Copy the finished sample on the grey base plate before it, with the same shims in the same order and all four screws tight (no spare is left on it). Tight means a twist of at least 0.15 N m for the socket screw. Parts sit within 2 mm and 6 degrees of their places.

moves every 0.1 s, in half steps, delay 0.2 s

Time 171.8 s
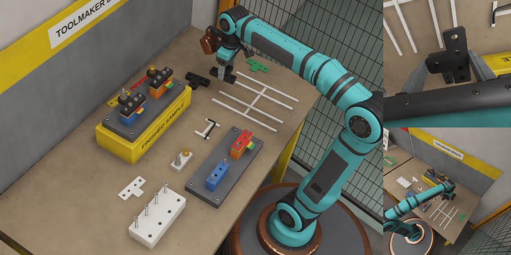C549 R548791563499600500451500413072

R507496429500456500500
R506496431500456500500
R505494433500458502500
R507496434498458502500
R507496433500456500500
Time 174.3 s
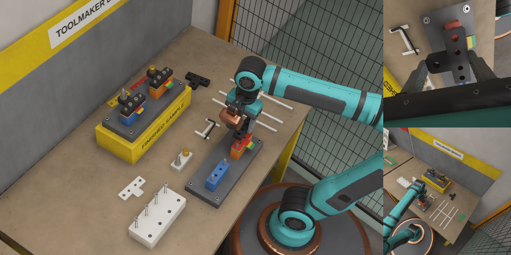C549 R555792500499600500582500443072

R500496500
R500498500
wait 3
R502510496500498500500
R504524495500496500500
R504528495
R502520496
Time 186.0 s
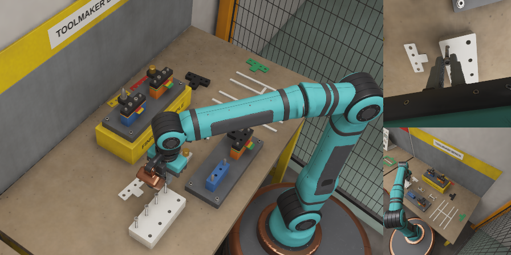C549 R496799448500600499583500444012

R504484502
R503482501
R503482501
R503484501
R503484501
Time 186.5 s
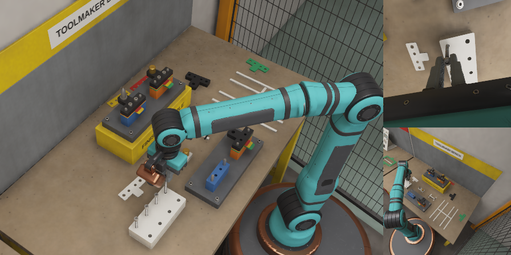C549 R496796448500600499583500444012

R504484499
R504486499
hold
hold
hold
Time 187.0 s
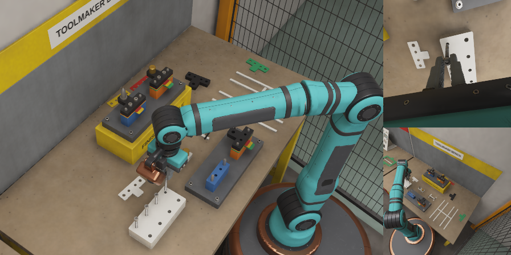C549 R496793448500600499583500444012

R504486502
R507474507
R511458517
R517452529
R528460553
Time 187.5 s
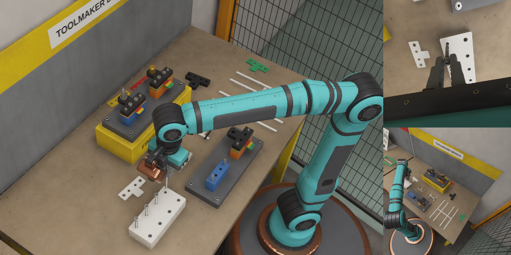C549 R496790449500600499583500445012

R539474577
R546488594
R549496602
R547498603
R547498603
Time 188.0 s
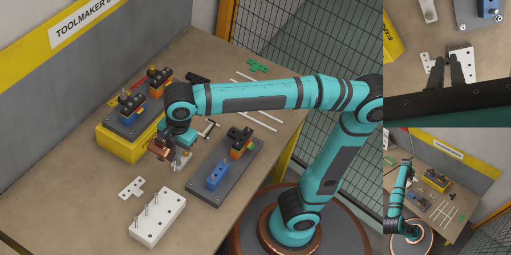C549 R503784463500600498583500445012

R549498602
R550500601
R555500600
R558500601
R559498600
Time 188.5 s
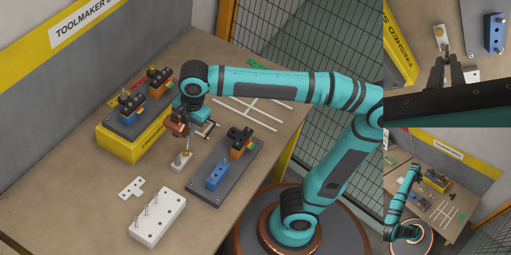C549 R514784486499600498583500445012

R560498602
R558498601
R554498603
R553496604
R553496604
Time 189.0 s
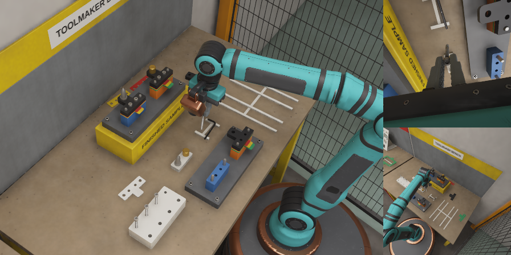C549 R526784508499600498583500445012

R553498604
R552498607
R552498607
R549498607
R548496605
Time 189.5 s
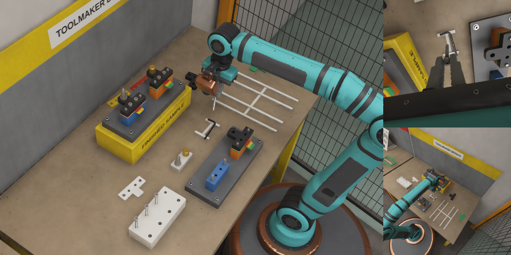C549 R537784531499600498583500445012

R545494604
R532496606
R514500604503500501500
R479506598504500502500
R450510587505500504500
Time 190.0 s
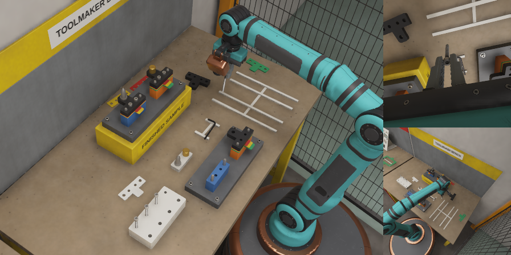C549 R546783554499600498583500445012

R423512580506500506500
R412514573507500507500
R406514568507500507500
R405514563506500508500
R407514562506500508500
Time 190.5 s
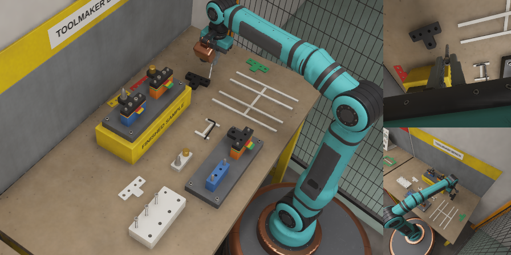C549 R533786573496600502583505444012

R409514566506500508500
R410512567506500508500
R409514568506500508500
R406516565506500508500
R404516557506500508500
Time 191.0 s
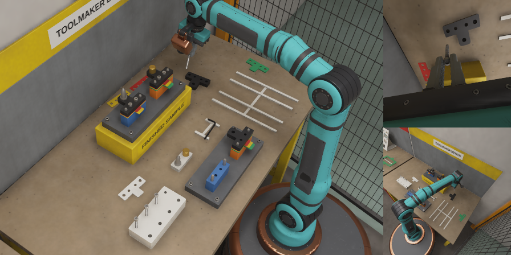C549 R512790588491599505583511445012

R402518537504500507500
R401518511504500507500
R409518479
R418518454
R432516445
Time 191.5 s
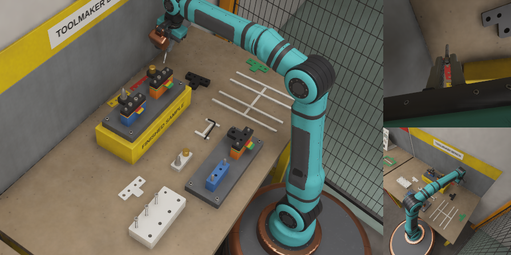C549 R491794597486599508582516445012

R444516446
R463522460
R479528476
R492522488
hold
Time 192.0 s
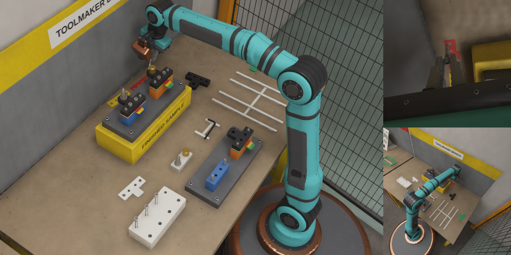C549 R477799587485598509582517445012

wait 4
R501496497
hold
hold
R501502497
R501506497
R502506496
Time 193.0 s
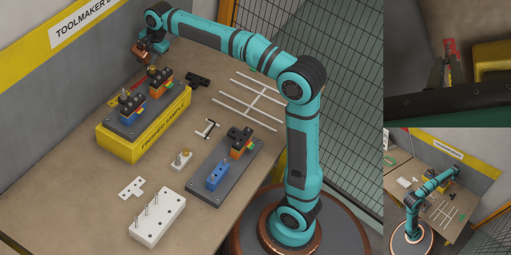C549 R477801587485598509582517445012

hold
hold
R501498497
hold
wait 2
R502498499
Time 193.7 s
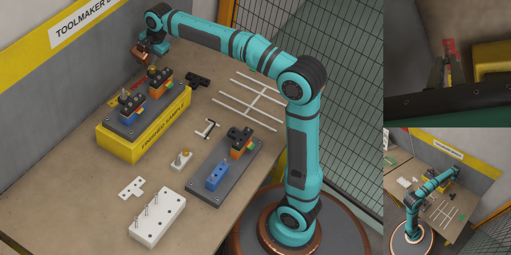C549 R477803586485598509582517445012

R504502499
R506506498
hold
hold
R501500497
R501500497
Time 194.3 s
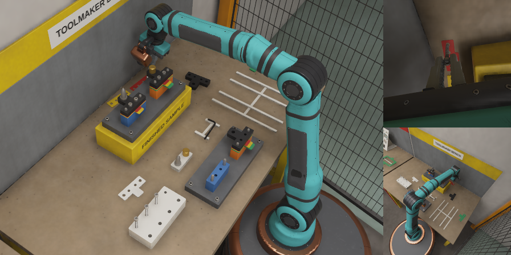C549 R477804586485598509582517445012

hold
R503500498
R503500498
R502500496
R501500497
